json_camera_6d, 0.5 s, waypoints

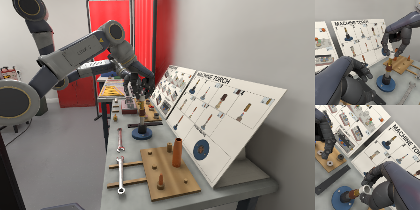R -62 -38 589, -4 95 32, 86 -13 50, 15, tips 15 32 125, 24 60 126, 6 63 125, -10 43 56, -22 42 51. L -126 -59 725, 0 92 -40, -97 10 22, 25, tips 15 -27 124, 23 -67 126, 6 -67 126, -10 -40 66, -21 -40 59. Base. Camera 328, 4 -95 -32
{"right": {"position": [-0.062, -0.038, 0.589], "rotation": [-0.513, -0.297, 0.806, 0.857, -0.129, 0.498], "gripper": 0.015, "thumb": [0.015, 0.032, 0.125], "index": [0.024, 0.060, 0.126], "middle": [0.006, 0.063, 0.125], "ring": [-0.010, 0.043, 0.056], "little": [-0.022, 0.042, 0.051]}, "left": {"position": [-0.126, -0.059, 0.725], "rotation": [-0.239, -0.385, -0.891, -0.971, 0.099, 0.218], "gripper": 0.025, "thumb": [0.015, -0.027, 0.124], "index": [0.023, -0.067, 0.126], "middle": [0.006, -0.067, 0.126], "ring": [-0.010, -0.040, 0.066], "little": [-0.021, -0.040, 0.059]}, "base": [0.000, 0.000, 0.000]}

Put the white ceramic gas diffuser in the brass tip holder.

{"right": {"position": [-0.063, -0.029, 0.591], "rotation": [-0.512, -0.296, 0.806, 0.858, -0.129, 0.498], "gripper": 0.000, "thumb": [0.016, 0.043, 0.122], "index": [0.023, 0.054, 0.124], "middle": [0.006, 0.056, 0.122], "ring": [-0.010, 0.042, 0.056], "little": [-0.021, 0.042, 0.050]}, "left": {"position": [-0.126, -0.059, 0.726], "rotation": [-0.239, -0.385, -0.892, -0.971, 0.098, 0.218], "gripper": 0.025, "thumb": [0.014, -0.026, 0.124], "index": [0.023, -0.067, 0.126], "middle": [0.006, -0.067, 0.126], "ring": [-0.010, -0.040, 0.066], "little": [-0.021, -0.040, 0.059]}, "base": [0.000, 0.000, 0.000]}
